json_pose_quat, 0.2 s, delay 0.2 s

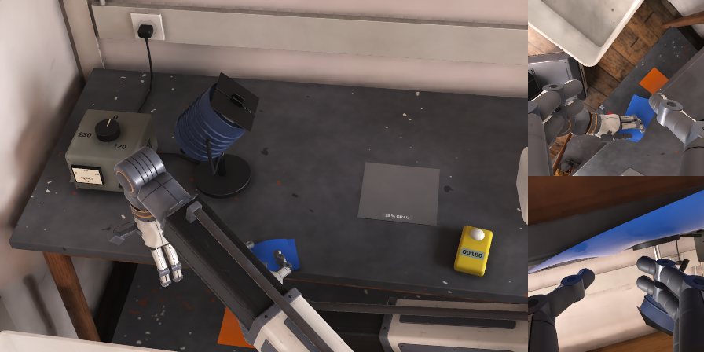R 672 14 35, 76 -57 -32, 64 74 20, 44, tips 0 -32 145, 12 30 147, -12 30 146. L 633 258 242, 0 0 -100, 99 -16 0, 70, tips 0 45 145, 12 -43 147, -12 -43 147. Camera -282 581 1453, 59 -36 -73, -57 -82 -6
{"right": {"position": [0.672, 0.014, 0.035], "rotation": [0.570, 0.336, 0.739, -0.127], "gripper": 0.044, "thumb": [0.000, -0.032, 0.145], "index": [0.012, 0.030, 0.147], "middle": [-0.012, 0.030, 0.146]}, "left": {"position": [0.633, 0.258, 0.242], "rotation": [0.000, 0.761, 0.649, 0.001], "gripper": 0.070, "thumb": [0.000, 0.045, 0.145], "index": [0.012, -0.043, 0.147], "middle": [-0.012, -0.043, 0.147]}}

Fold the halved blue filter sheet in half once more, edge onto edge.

{"right": {"position": [0.687, -0.004, 0.051], "rotation": [0.550, 0.267, 0.787, -0.085], "gripper": 0.057, "thumb": [0.000, -0.037, 0.145], "index": [0.012, 0.036, 0.147], "middle": [-0.012, 0.036, 0.146]}, "left": {"thumb": [0.000, 0.045, 0.146]}}
